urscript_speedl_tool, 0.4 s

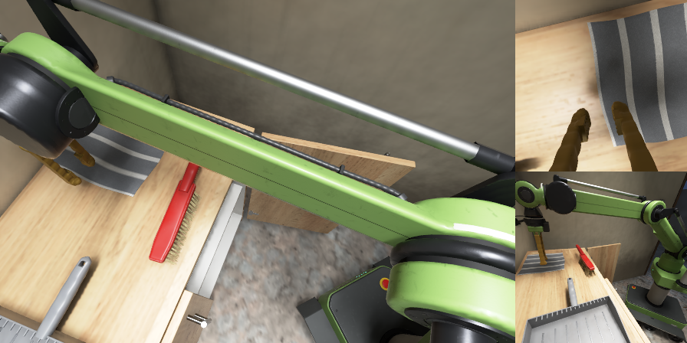R -303 507 240, 0 100 0, 35 0 94, 27. Camera 1384, 8 90 44, 100 -9 0

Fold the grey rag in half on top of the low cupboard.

speedl(in_tool([0.018, 0.006, 0.092, 0.00, 0.00, 0.00]), a=5)
rq_move(184)
